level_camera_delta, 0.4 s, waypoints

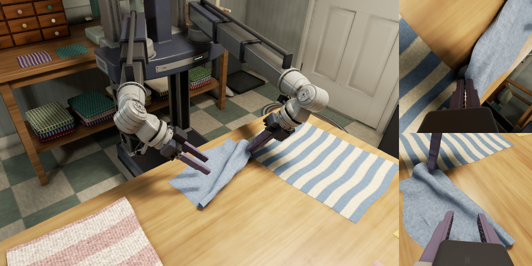R 17 551 604, 73 68 7, 10 -1 -99, 39. L 163 586 715, -54 82 16, -84 -52 -16, 2. Camera 1417, 0 60 80, 100 -1 0

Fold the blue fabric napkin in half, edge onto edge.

R508522572511557514507 L500500500500500500503
